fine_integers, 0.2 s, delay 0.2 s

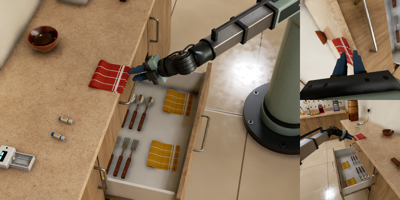R 915 -47 456, 58 -63 -53, -21 51 -83, 20. Camera 1451 991 1770, -31 -54 -78, -86 51 -1
91452,-4730,45595,-6558,23252,-12000,1981

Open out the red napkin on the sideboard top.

91661,-4937,44395,-8703,21335,-14251,1982
